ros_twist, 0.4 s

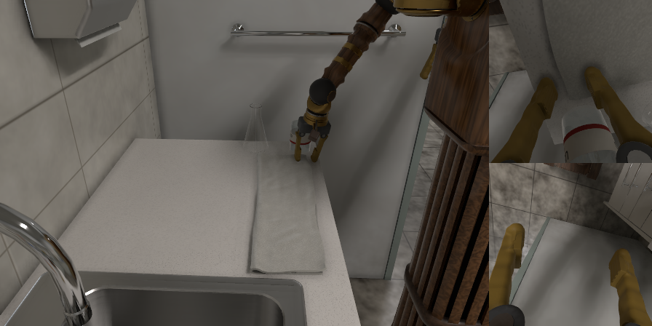R 363 23 256, -1 0 -100, 0 100 0, 100. L 307 399 20, 9 13 -99, -15 98 12, 35. Camera -712 521 538, 88 6 -47, 6 -100 -1

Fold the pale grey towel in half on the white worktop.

right_twist: {linear: {x: 0.000, y: 0.000, z: 0.000}, angular: {x: 0.00, y: 0.00, z: 0.00}}
right_gripper: {position: 0.100}
left_twist: {linear: {x: -0.004, y: 0.022, z: -0.004}, angular: {x: 0.02, y: 0.01, z: 0.00}}
left_gripper: {position: 0.014}
